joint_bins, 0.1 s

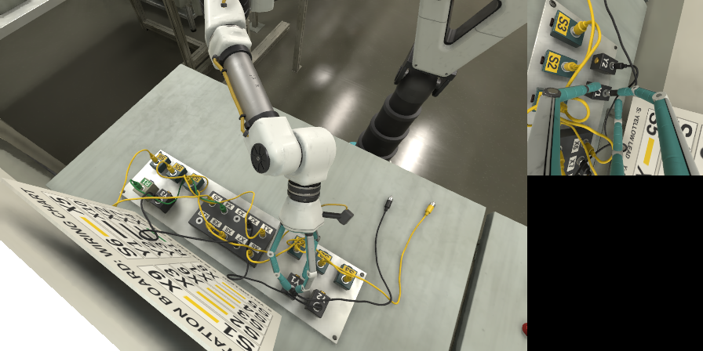R joints 91 47 -100 95 -117 42 -104, 704 -108 96, 62 28 -73, 78 -33 54, 31, tips 0 -37 200, 11 5 199, -9 13 201. Torso joints 383. Base. Camera 771 -139 688, -40 -22 -89, -46 89 -2

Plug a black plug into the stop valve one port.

128 128 128 129 127 128 129 46 128 128 128 128 128 128 128 128 128 128 128 128 128
